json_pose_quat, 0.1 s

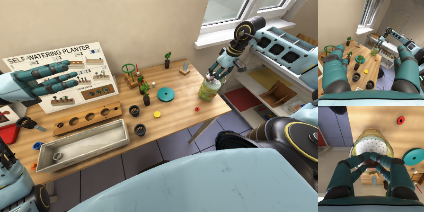R 417 -475 168, 10 -1 -100, 1 100 0, 0, tips 19 -7 127, 19 4 125, -19 19 131, -19 -19 131. L 435 117 358, 26 -96 -7, -88 -26 41, 112, tips 19 66 131, 19 -66 131, -19 -66 131, -19 66 131. Base. Camera 118 -27 557, 51 -20 -84, -37 -93 0
{"right": {"position": [0.417, -0.475, 0.168], "rotation": [0.049, 0.004, 0.999, -0.002], "gripper": 0.000, "thumb": [0.019, -0.007, 0.127], "index": [0.019, 0.004, 0.125], "middle": [-0.019, 0.019, 0.131], "ring": [-0.019, -0.019, 0.131]}, "left": {"position": [0.435, 0.117, 0.358], "rotation": [0.518, 0.660, -0.316, 0.442], "gripper": 0.112, "thumb": [0.019, 0.066, 0.131], "index": [0.019, -0.066, 0.131], "middle": [-0.019, -0.066, 0.131], "ring": [-0.019, 0.066, 0.131]}, "base": [0.000, 0.000, 0.000]}

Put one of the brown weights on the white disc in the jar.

{"right": {"position": [0.416, -0.475, 0.152], "rotation": [0.050, 0.004, 0.999, -0.002], "thumb": [0.019, -0.001, 0.123], "index": [0.019, -0.005, 0.120], "middle": [-0.019, -0.008, 0.118], "ring": [-0.019, 0.007, 0.118]}, "left": {"rotation": [0.519, 0.660, -0.316, 0.442]}}
